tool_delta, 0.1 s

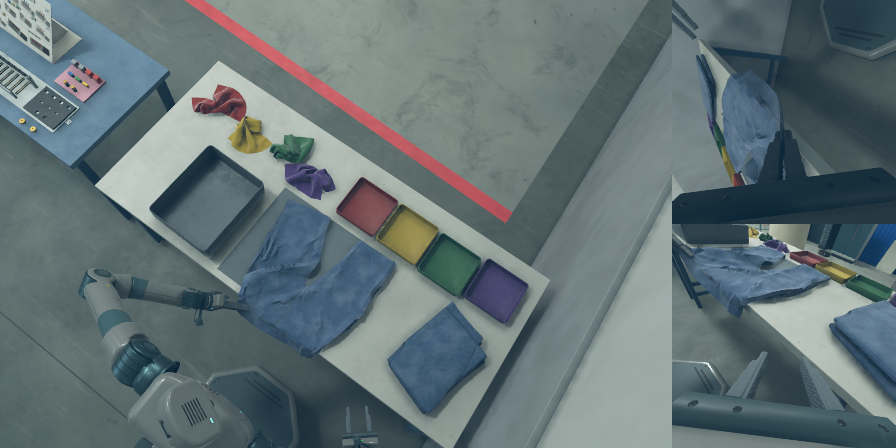R 187 2109 -3, 0 64 77, 100 -6 6, 60. L -274 2142 397, 76 65 -2, -65 76 1, 5. Base. Camera 2976, 5 94 34, 100 -5 0

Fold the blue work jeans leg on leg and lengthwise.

R500500500 L484506493500500500502 B494489501
